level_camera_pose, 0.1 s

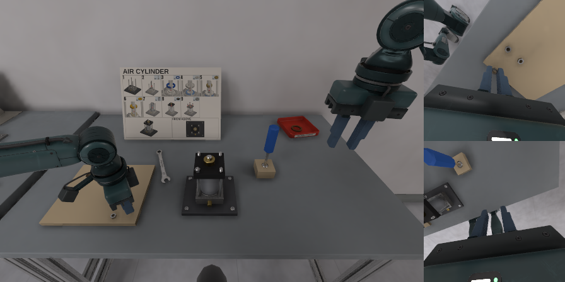R 274 239 304, 0 100 0, 99 0 -17, 28. L -222 438 281, 0 100 0, -51 0 86, 12. Base. Head 0 38. Camera 496, 0 62 79, 100 0 0
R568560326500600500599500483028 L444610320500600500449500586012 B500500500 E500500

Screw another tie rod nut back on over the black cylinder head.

L451600325500600500425500566000 E501499
